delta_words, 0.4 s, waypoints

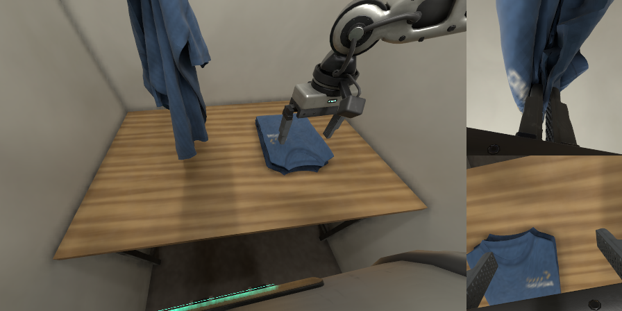R 176 263 285, 0 100 0, -99 0 -17, 110. L -162 -68 428, 2 29 96, -100 0 2, 6. Base. Head -10 50. Camera 572, 0 77 64, 100 0 0

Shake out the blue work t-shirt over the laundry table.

R right 0 L right 14 up 91 near 11 tipaway 8 cw 1 close 2 B500500500 E500501
